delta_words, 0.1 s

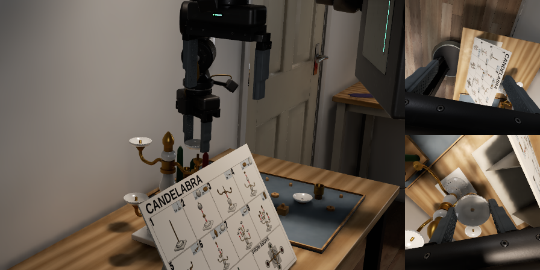R -1 438 1296, 0 100 0, 59 0 -81, 54. L 38 200 870, 0 100 0, -83 0 55, 110. Camera 1507, 1 31 95, 100 -3 0

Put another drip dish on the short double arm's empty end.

R right 4 down 14 away 1 close 11 L away 1 tipaway 0
